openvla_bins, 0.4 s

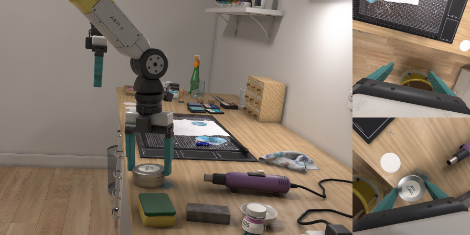R -68 126 1037, -1 98 21, 94 8 -32, 88. L -255 -122 1347, -9 97 23, 16 24 -96, 110. Camera 1158, 9 -97 -23

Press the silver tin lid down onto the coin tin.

129 130 128 130 126 136 152 128 128 128 128 128 128 255
